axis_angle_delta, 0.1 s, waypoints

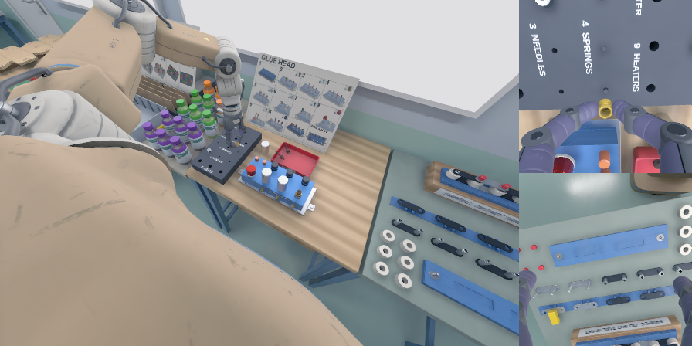R 452 -431 275, 0 0 -100, 0 100 0, 126, tips 0 -74 146, 0 74 147. L 370 467 57, -1 0 -100, 98 22 -1, 10, tips 0 13 146, 0 -13 146. Base. Head 44 55. Camera 69 51 577, 41 40 -82, 70 -72 0

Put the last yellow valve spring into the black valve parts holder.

right position: 0.0 0.0 0.0; rotation: 0.67 -0.73 0.12 0.1
left position: 0.1 0.0 -2.2; rotation: 0.19 -0.36 -0.92 0.9; gripper: 0.0; thumb: 0.0 -0.4 -0.1; index: 0.0 0.5 -0.2
base: 0.1 0.0 0.0
head: -0.4 -0.2
